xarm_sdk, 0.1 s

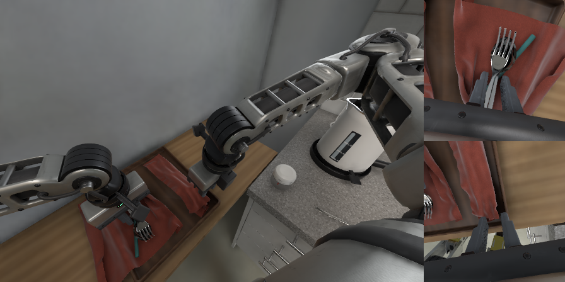R 306 -95 79, 12 16 -98, 39 -91 -10, 23. L 328 96 32, 1 0 -100, -40 92 0, 22. Base. Head -22 45. Camera 115 -30 449, 66 -27 -71, -38 -93 0
right.set_servo_cartesian([305.7, -94.7, 79.0, -174.1, -9.7, 22.3])
right.set_gripper_position(179)
left.set_servo_cartesian([328.3, 96.1, 32.3, -179.7, 0.2, -156.4])
left.set_gripper_position(172)
base.move(0.0, 0.0, 0.0)
head.move(-22.0, 45.0)

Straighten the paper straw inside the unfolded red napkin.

left.set_servo_cartesian([326.4, 96.8, 46.3, -179.7, 0.2, -156.4])
left.set_gripper_position(227)
base.move(0.1, 0.0, 0.0)
